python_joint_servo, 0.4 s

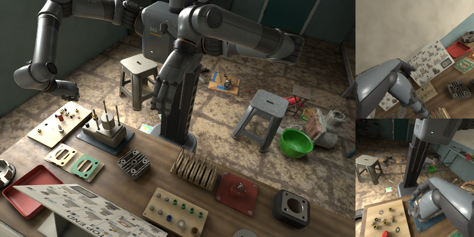R joints 92 67 -101 91 133 -95 -100, 480 -295 170, -15 -31 -94, -77 64 -9, 7, tips 17 30 124, 25 63 125, 6 44 74, -13 40 67. L joints 87 90 -55 112 -91 82 -135, 504 193 416, 0 0 -100, -100 0 0, 96, tips 17 13 122, 29 -106 123, 6 -107 125, -18 -107 121. Torso joints 686. Base. Camera 946 400 832, -65 -24 -72, -43 90 9
right.servo_j([1.612, 1.174, -1.765, 1.581, 2.315, -1.655, -1.748])
right.gripper.move(0.007)
right.move_thumb(0.017, 0.030, 0.124)
right.move_index(0.025, 0.063, 0.125)
right.move_middle(0.006, 0.044, 0.074)
right.move_ring(-0.013, 0.040, 0.067)
left.servo_j([1.524, 1.579, -0.963, 1.955, -1.583, 1.426, -2.356])
left.gripper.move(0.096)
left.move_thumb(0.017, 0.013, 0.122)
left.move_index(0.029, -0.106, 0.123)
left.move_middle(0.006, -0.107, 0.125)
left.move_ring(-0.018, -0.107, 0.121)
torso.move(0.686)
base.move(0.000, 0.000, 0.000)

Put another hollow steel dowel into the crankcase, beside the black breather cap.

right.servo_j([1.441, 1.084, -1.809, 1.396, 2.292, -1.509, -1.812])
right.move_ring(-0.013, 0.040, 0.066)
left.servo_j([1.526, 1.580, -0.962, 1.954, -1.581, 1.429, -2.357])
torso.move(0.685)
